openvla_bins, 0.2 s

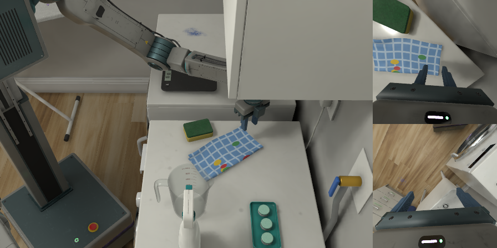R -287 421 862, 2 65 76, 73 -53 43, 110. L 212 -1 1336, 2 65 76, 82 -44 35, 36. Camera 1102, -2 -65 -76

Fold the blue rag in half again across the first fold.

128 128 128 128 128 128 255 129 138 140 127 126 130 83
